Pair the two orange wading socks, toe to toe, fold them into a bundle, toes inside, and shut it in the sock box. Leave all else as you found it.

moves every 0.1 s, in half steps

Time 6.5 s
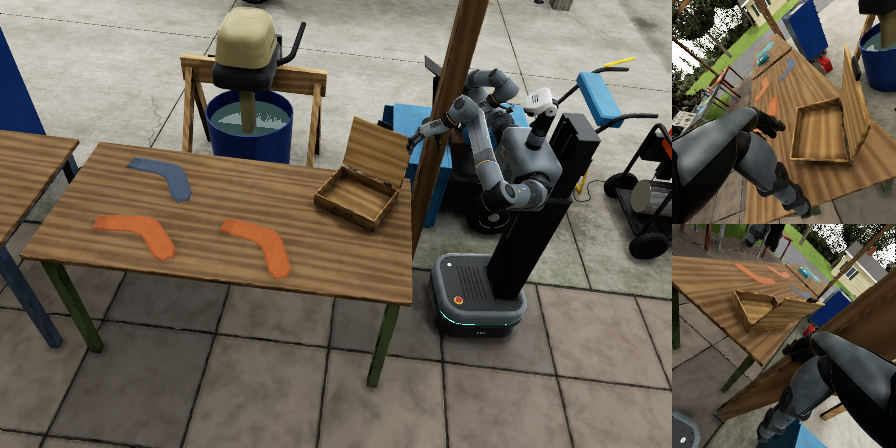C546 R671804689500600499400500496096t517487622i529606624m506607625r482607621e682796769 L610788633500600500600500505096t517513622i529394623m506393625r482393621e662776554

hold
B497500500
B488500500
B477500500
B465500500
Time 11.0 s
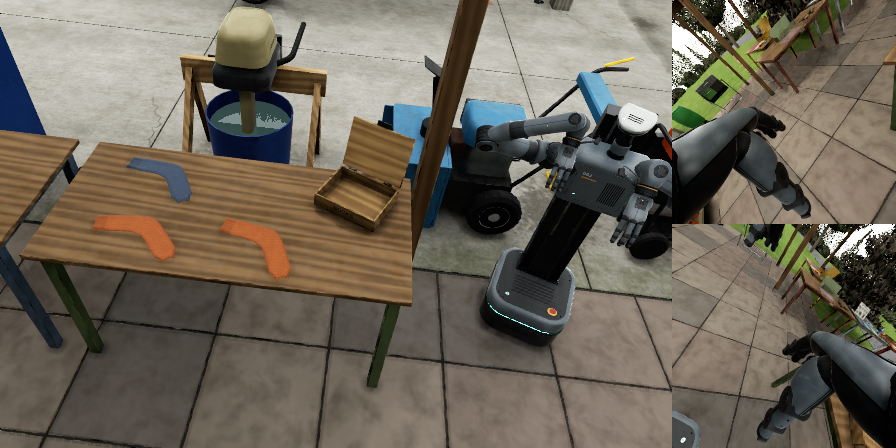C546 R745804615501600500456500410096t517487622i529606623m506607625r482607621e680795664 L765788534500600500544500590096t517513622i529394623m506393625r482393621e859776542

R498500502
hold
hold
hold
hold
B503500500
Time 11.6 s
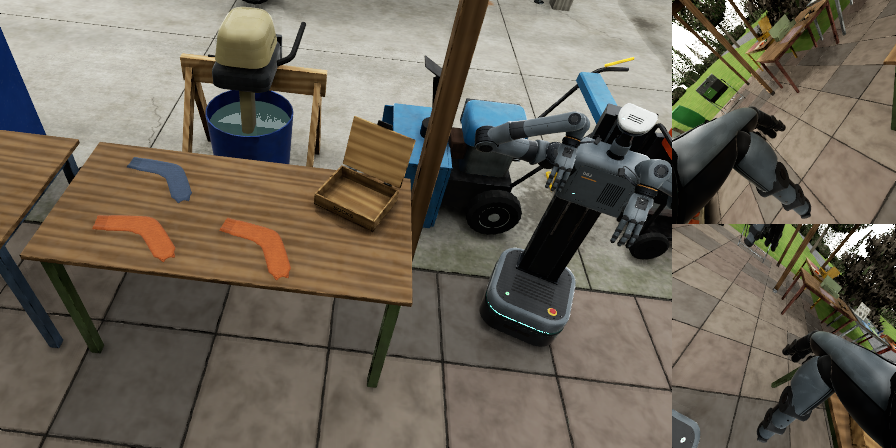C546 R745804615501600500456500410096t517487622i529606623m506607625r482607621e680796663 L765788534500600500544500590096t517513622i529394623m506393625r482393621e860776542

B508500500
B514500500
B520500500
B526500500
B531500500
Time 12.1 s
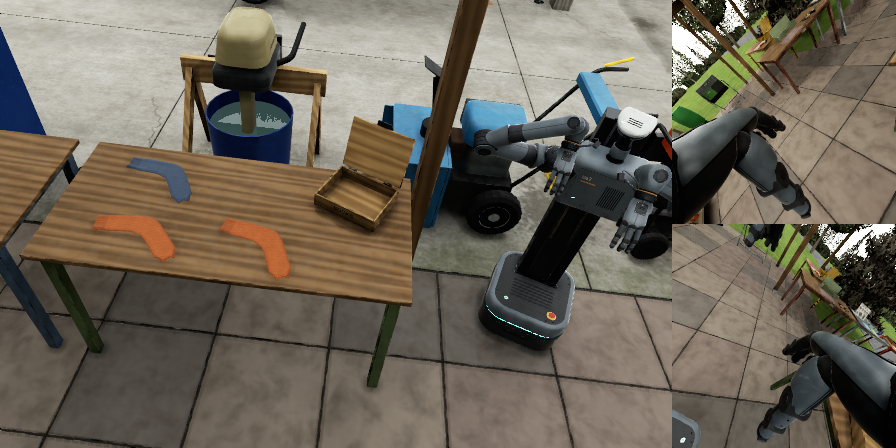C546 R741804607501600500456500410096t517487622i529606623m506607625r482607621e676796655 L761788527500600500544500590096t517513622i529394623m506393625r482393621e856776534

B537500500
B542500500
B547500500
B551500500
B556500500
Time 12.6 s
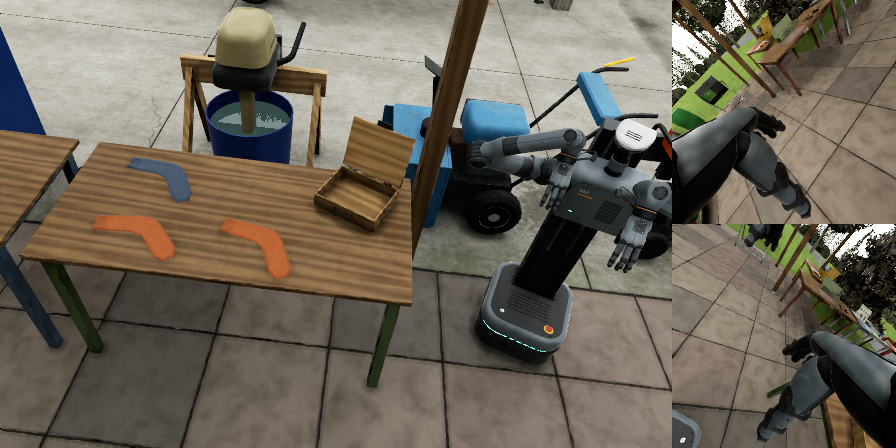C546 R731804586501600500456500410096t517487622i529606623m506607625r482607621e666796634 L751788505500600500544500590096t517513622i529394623m506393625r482393621e845776512

B559500500
B563500499
B565500499
B568500499
B569500500
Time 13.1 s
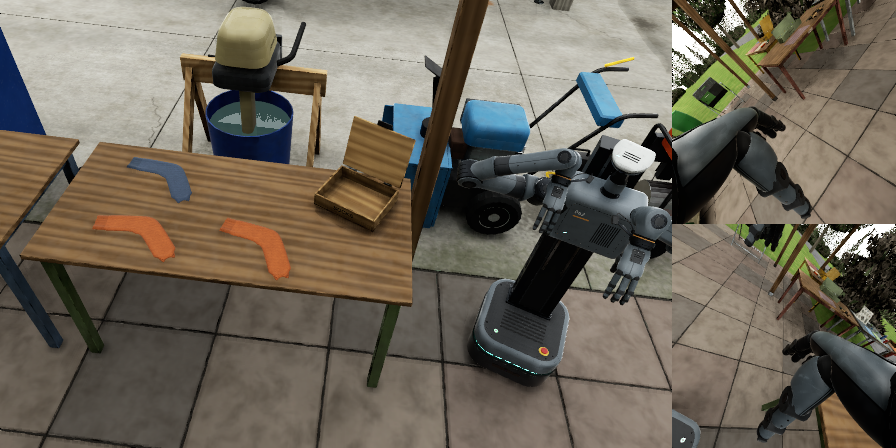C546 R715804554501600500455500410096t517487622i529606623m506607625r482607621e650796602 L735788473500600500544500590096t517513622i529394623m506393625r482393621e829776481

B571500500
B571500500
B572500499
B573500499
B572500499
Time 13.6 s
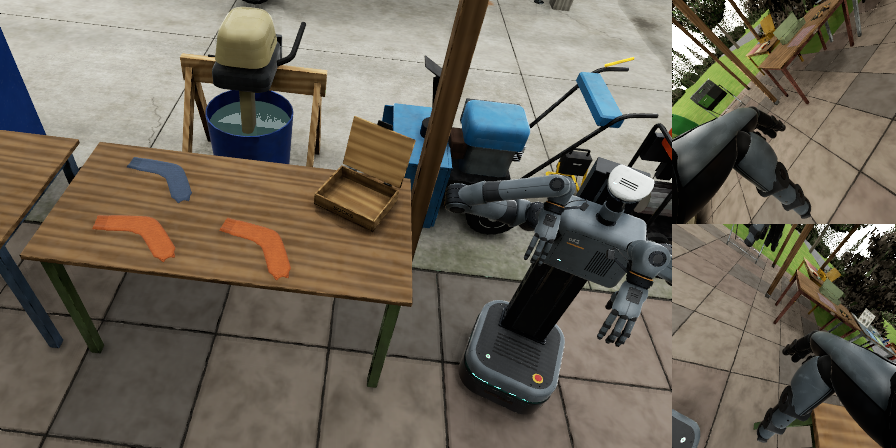C546 R697804519501600500455500411096t517487622i529606623m506607625r482607621e633796566 L717788438500600500544500590096t517513622i529394623m506393625r482393621e811776445

B569500500
B568500500
B566500500
B563500499
B560500499
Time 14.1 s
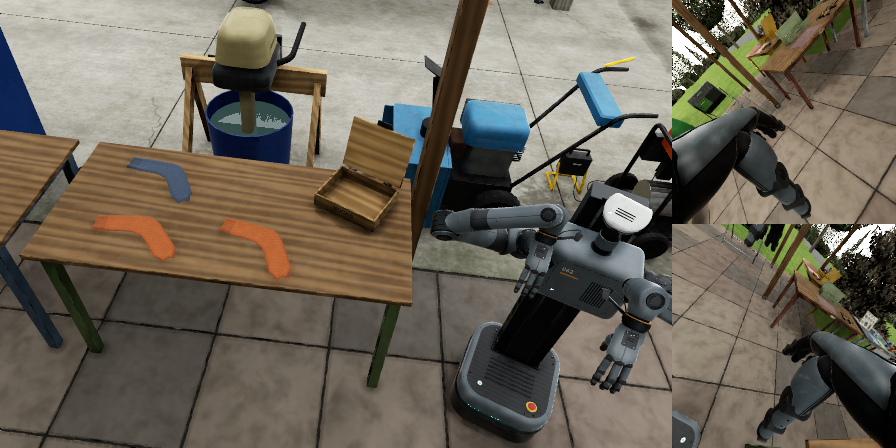C546 R681804485501600500455500411096t517487622i529606623m506607625r482607621e616796533 L700788404500600500544500590096t517513622i529394623m506393625r482393621e795776411

B557500500
B553500500
B548500500
B544500500
B539500500
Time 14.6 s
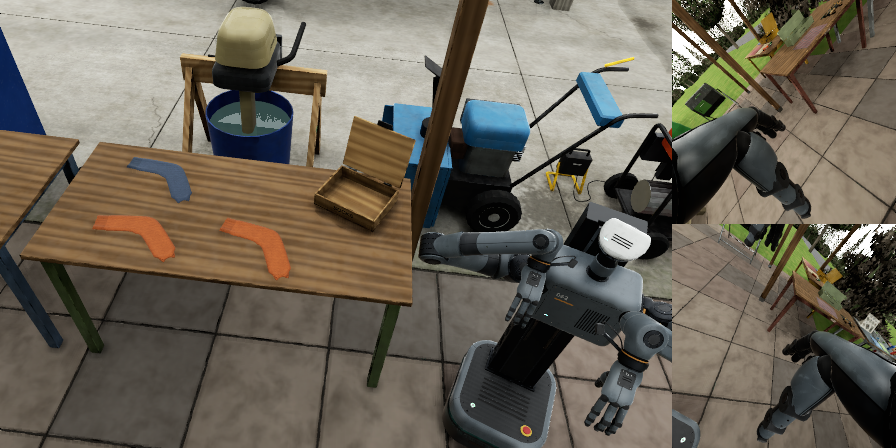C546 R668804459501600500455500411096t517487622i529606623m506607625r482607621e603796508 L687788378500600500544499590096t517513622i529394623m506393625r482393621e782776386

B533500500
B528500500
B523500500
B516500499
B510500499
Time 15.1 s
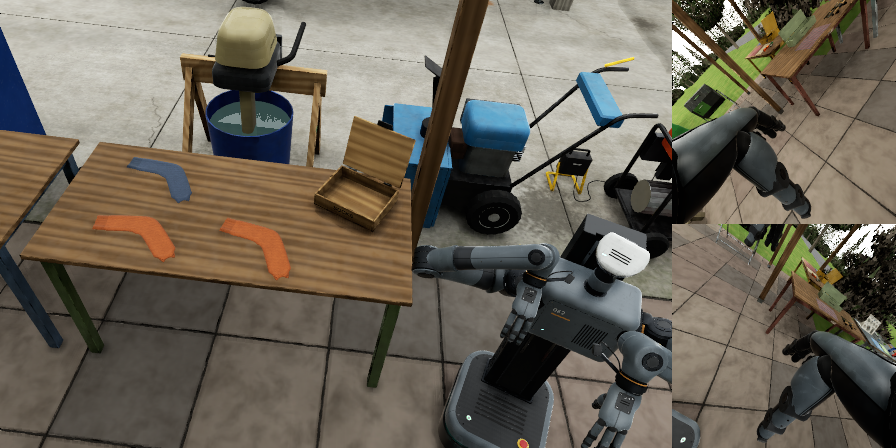C546 R661804446501600500455501411096t517487622i529606623m506607625r482607621e597796495 L681789365500600501544499590096t517513622i529394623m506393625r482393621e775776373

hold
B503500499
B506500496
B511500492
B516500487
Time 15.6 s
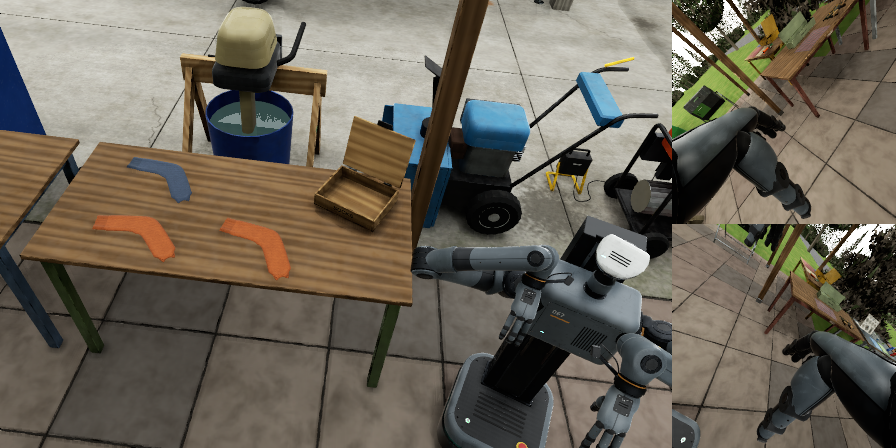C546 R660804445500600500454500411096t517487622i529606623m506607625r482607621e596796493 L678788364500600500545500589096t517513622i529394623m506393625r482393621e773776369

B521500484
B526499480
B530499477
B534499475
B539499473
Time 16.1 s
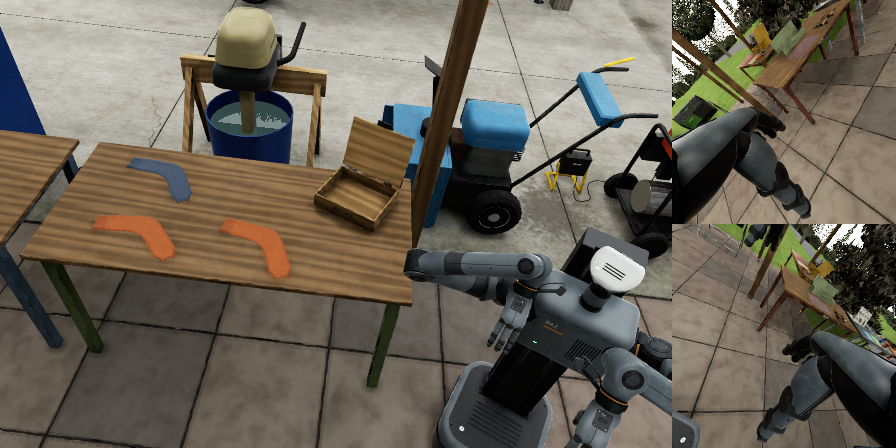C546 R650804437501600500447500415096t517487622i529606623m506607625r482607621e590796490 L662788354500600500552500585096t517513622i529394623m506393625r482393621e756776352

L498502498 B543499469
B547498466
R498500500 B550498463
B554498462
B557498460
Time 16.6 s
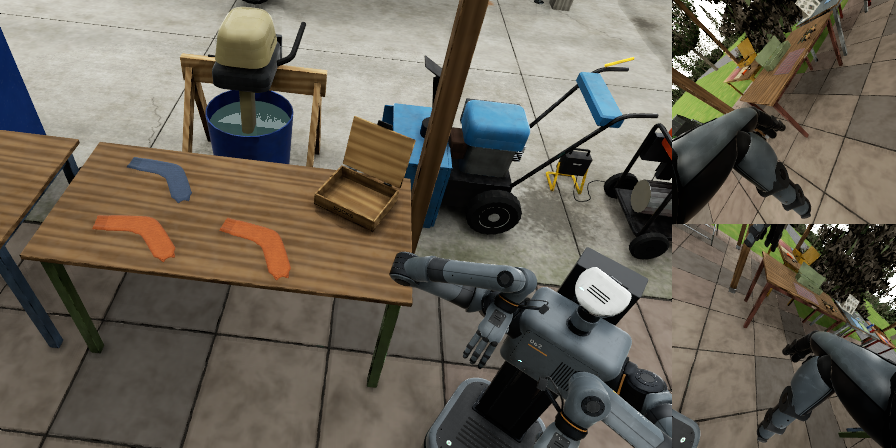C546 R631804424501600500436500423096t517487622i529606623m506607625r482607621e578796486 L631788341500600500563500577096t517513622i529394623m506393625r482393621e725776326

L498500498 B560497457
B563497454
B565497454
B567497452
B569497450
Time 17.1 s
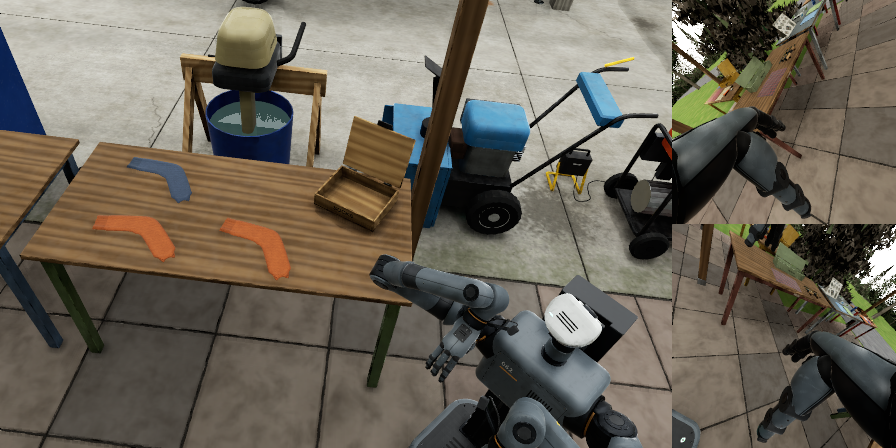C546 R603804412501600500423500436096t517487622i529606623m506607625r482607621e563796482 L589788330500600500576500565096t517513622i529394623m506393625r482393621e678776299

R500500502 B571496449
B571496448
B572496448
B573496449
B573496449
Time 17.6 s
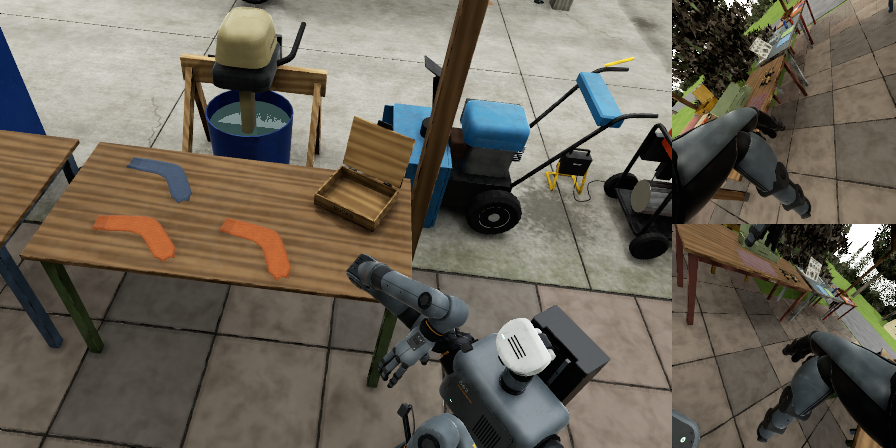C546 R570804405501600500412500453096t517487622i529606623m506607625r482607621e545796482 L539788328500600500588500548096t517513622i529394623m506393625r482393621e620776279

B573496448
L498500502 B572496448
B572496449
B571496450
B569496451
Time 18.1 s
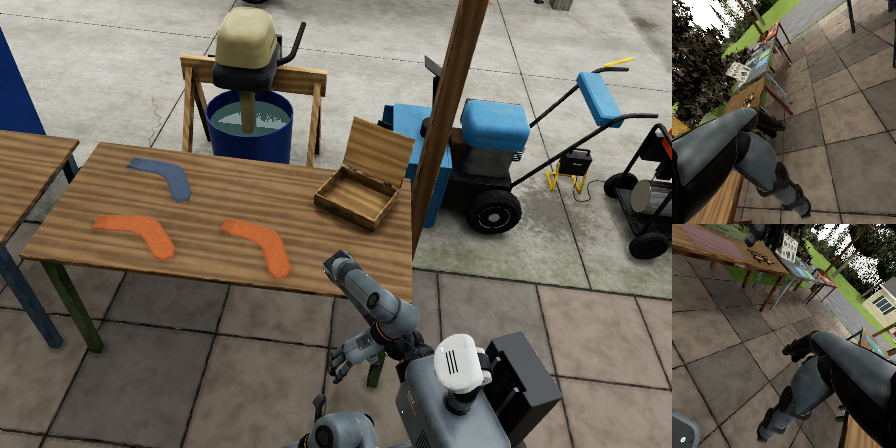C546 R536804405500600500404500472096t517487622i529606623m506607625r482607621e527796485 L490788336500600500596500529096t517513622i529394623m506393625r482393621e559776271

B567497452
B565497454
B563497455
B561497456
B558497459
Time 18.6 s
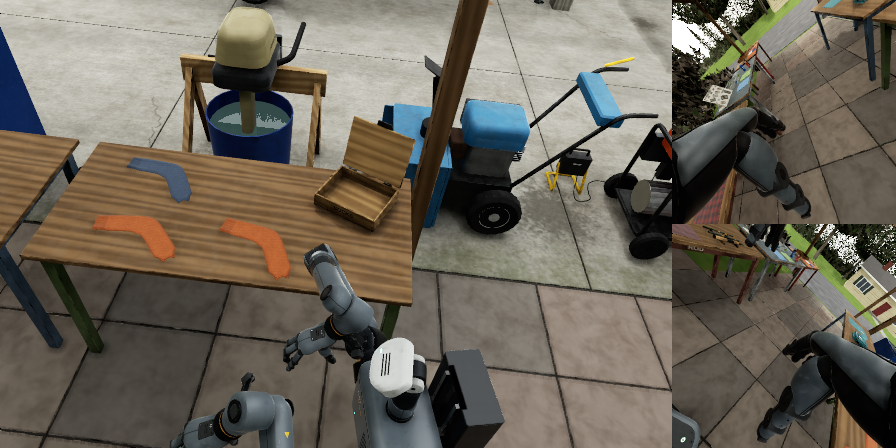C546 R506804410500600499401500490096t517487622i529606623m506607625r482607621e512796491 L448788351500600500599500511096t517513622i529394623m506393625r482393621e504776275

B554497462
B551498465
L504498500 B548498468
B544498470
R500500500 B540499473
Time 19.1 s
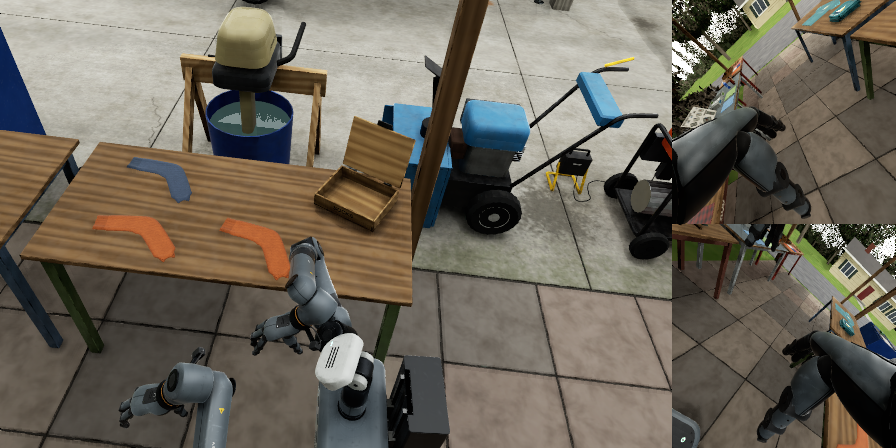C546 R484804419500600499400500505096t517487622i529606623m506607625r482607621e502796497 L418788368501600500600499496096t517513622i529394623m506393625r482393621e463776285

B535499478
B531499481
B526499483
L504498498 B522500488
B517500491
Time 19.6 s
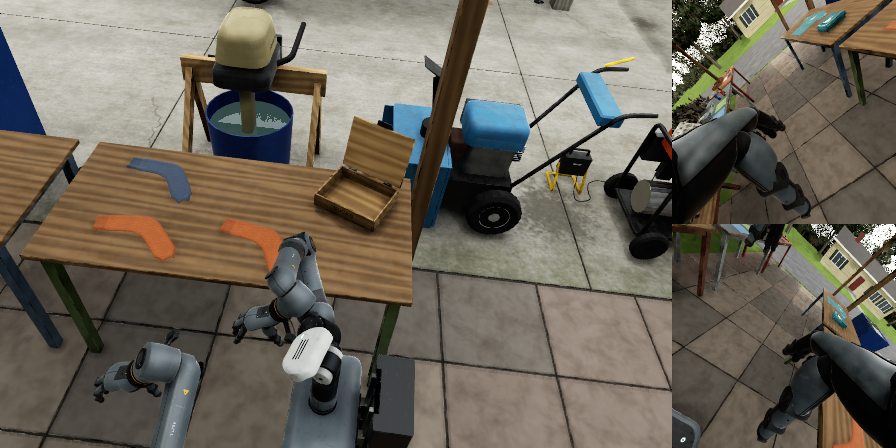C546 R471804425500600499401500513096t517487622i529606623m506607625r482607621e495796502 L402788380500600500599499488096t517513622i529394623m506393625r482393621e440776293

B512500493
B508500494
B504500496
B507500497
B517500498
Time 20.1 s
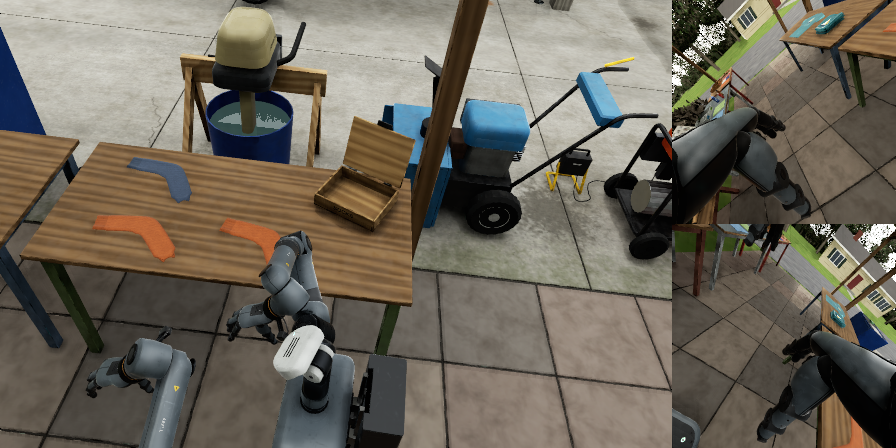C546 R468804426500600499401500514096t517487622i529606623m506607625r482607621e493796503 L398788382500600500599500487096t517513622i529394623m506393625r482393621e434776295

B529500500
B540500504
L488506501 B550500505
B557500504
B561500504
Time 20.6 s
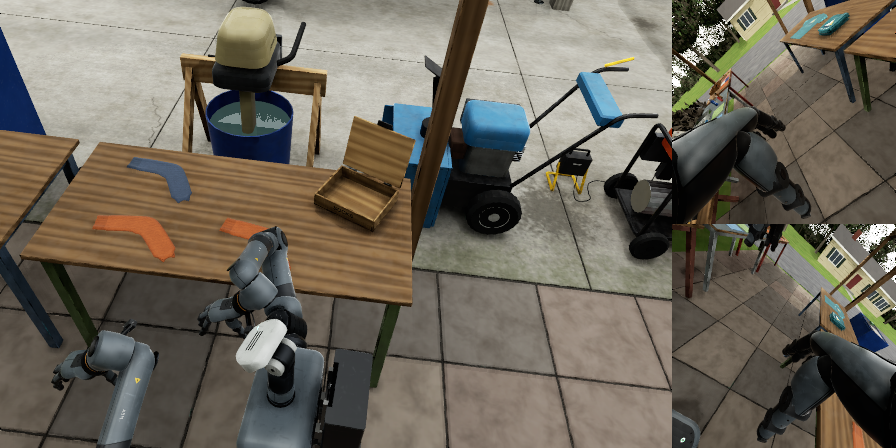C546 R445804430500600499401500515096t517487622i529606623m506607625r482607621e470796506 L374788386500600500599500486096t517513622i529394623m506393625r482393621e410776298

B563501504
R498500500 B562501503
B559501502
B554501501
B546501501
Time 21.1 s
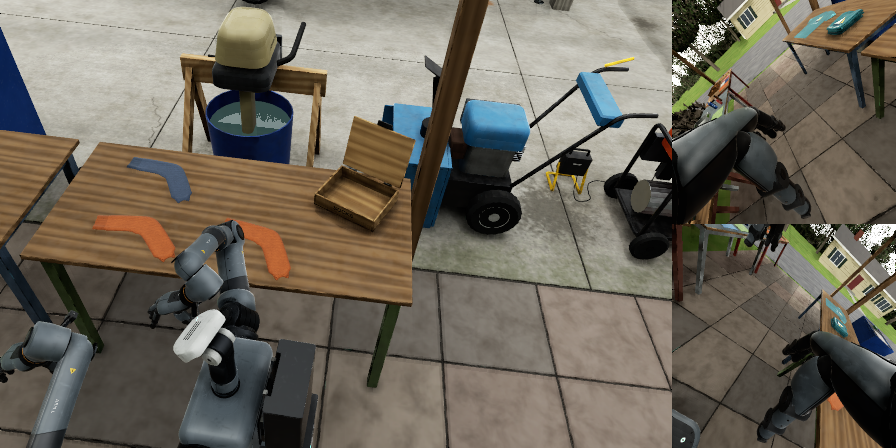C546 R411804434500600499401500514096t517487622i529606623m506607625r482607621e436796511 L340789389501600500599499487096t517513622i529394623m506393625r482393621e378776302

B536501499
B525500498
B513500498
B504500497
B502500493
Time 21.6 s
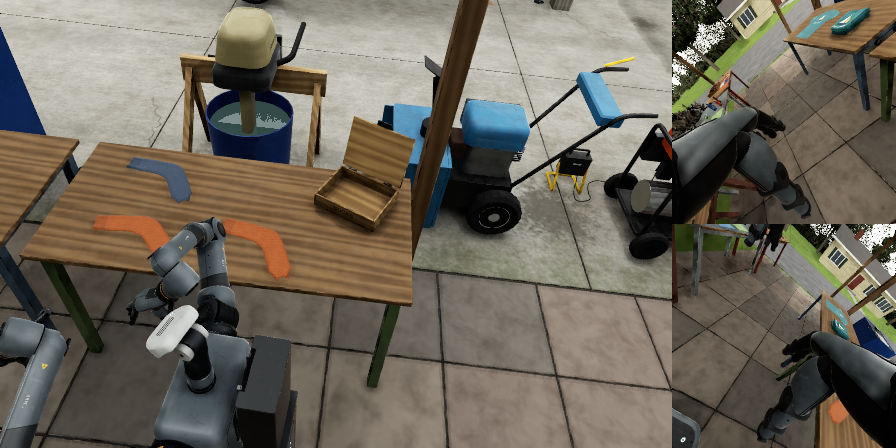C546 R399804436500600499401501514096t517487622i529606623m506607625r482607621e424796512 L329789391501600500599499487096t517513622i529394623m506393625r482393621e366776304

B505500485
B510500477
R494502503 B513500471
L496502504 B515500465
B518500459
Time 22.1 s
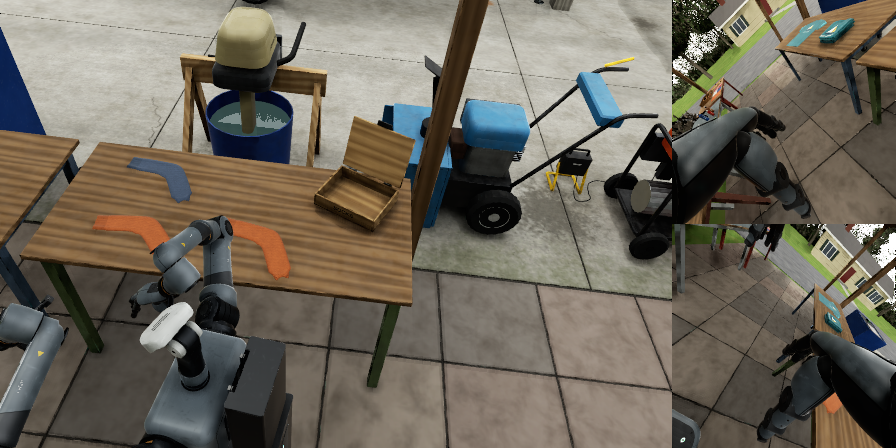C546 R398804441500600499403500522096t517487622i529606623m506607625r482607621e430796515 L324789403500600500598499478096t517513622i529394623m506393625r482393621e354776313

B521500454
B523499449
B526499443
R500500502 B528499438
B530498434
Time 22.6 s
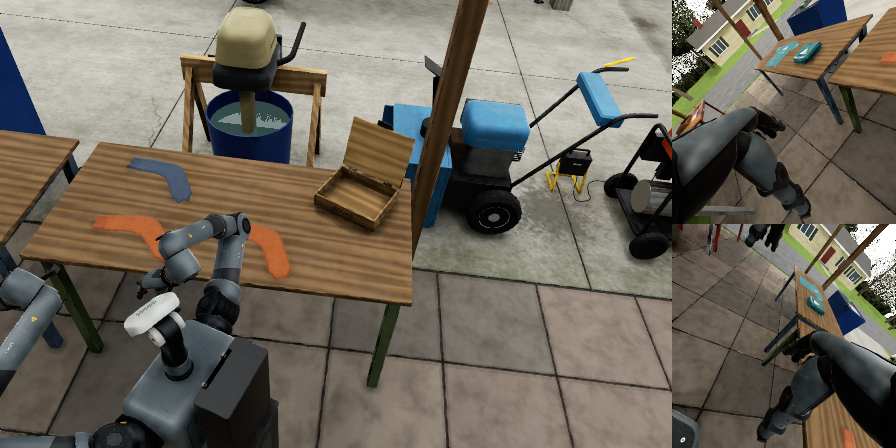C546 R398804455500600499409500542096t517487622i529606623m506607625r482607621e444796521 L318788432500600500591500459096t517513622i529394623m506393625r482393621e328776338

B532498429
B534498426
L500500504 B535498424
B536497420
B537497418
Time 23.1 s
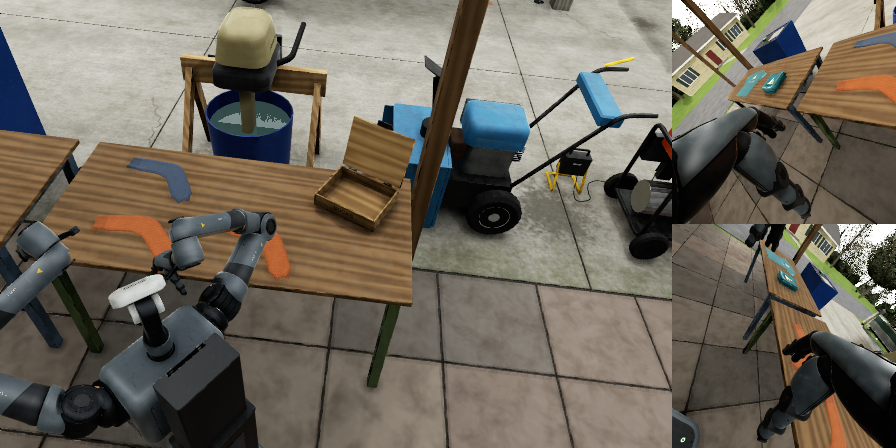C546 R402804473500600499425500566096t517487622i529606623m506607625r482607621e465796524 L319788475500600500576500435096t517513622i529394623m506393625r482393621e302776382

B537497418
B538497418
R502500500 B538497417
B538497418
B537497419
